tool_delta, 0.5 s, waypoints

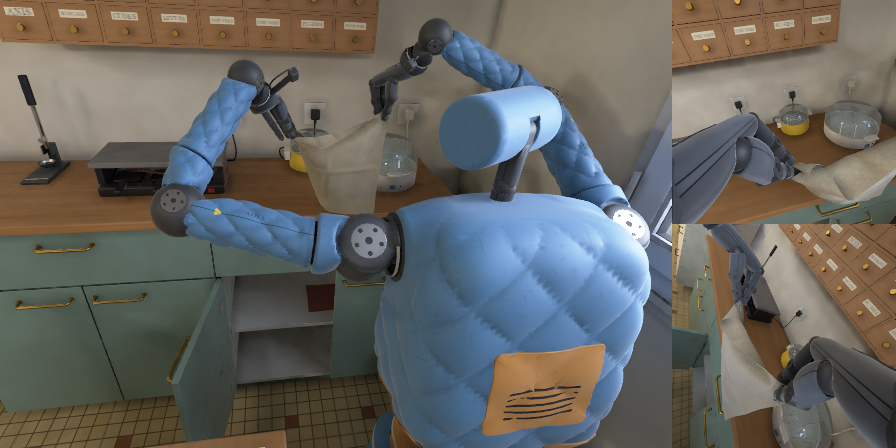R 130 257 984, 3 99 12, -78 -5 63, 0, tips 16 40 125, 24 53 126, 6 49 125, -13 48 121. L -100 301 952, 45 86 23, 28 11 -95, 0, tips 15 -39 125, 24 -51 125, 6 -47 124, -13 -48 121. Camera 1462, 2 51 86, 100 -5 0

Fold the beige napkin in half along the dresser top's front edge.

R495493476503472469500t502517494i499488496m500495497r500501500 L499523531495513502501t503483494i499511496m500502499r500500500
